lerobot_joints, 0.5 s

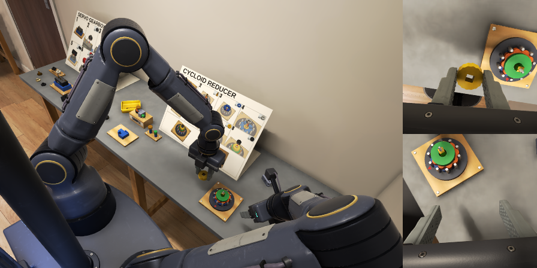R joints 28 29 18 116 1 29 -84, 433 -194 103, 16 45 -88, 94 -35 0, 79. L joints -38 46 -12 103 -13 42 51, 414 11 97, -1 0 -100, 20 -98 0, 34. Torso joints 531. Base. Camera -13 -326 809, 54 47 -70, 71 -70 8
{"right_j1.pos": 27.8, "right_j2.pos": 28.8, "right_j3.pos": 17.7, "right_j4.pos": 115.5, "right_j5.pos": 0.5, "right_j6.pos": 29.1, "right_j7.pos": -84.5, "right_grip.pos": 71, "left_j1.pos": -37.9, "left_j2.pos": 45.9, "left_j3.pos": -12.4, "left_j4.pos": 103.5, "left_j5.pos": -13.1, "left_j6.pos": 42.1, "left_j7.pos": 50.5, "left_grip.pos": 31, "t1.pos": 530.7, "forward.pos": 0.0, "left.pos": 0.0, "turn_left.pos": 0.0}

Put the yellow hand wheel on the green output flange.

{"right_j1.pos": 27.8, "right_j2.pos": 28.8, "right_j3.pos": 17.7, "right_j4.pos": 115.5, "right_j5.pos": 0.6, "right_j6.pos": 29.1, "right_j7.pos": -84.5, "right_grip.pos": 71, "left_j1.pos": -42.3, "left_j2.pos": 54.2, "left_j3.pos": -10.6, "left_j4.pos": 92.3, "left_j5.pos": -10.8, "left_j6.pos": 46.2, "left_j7.pos": 59.9, "left_grip.pos": 0, "t1.pos": 530.5, "forward.pos": 0.0, "left.pos": -0.1, "turn_left.pos": 0.0}
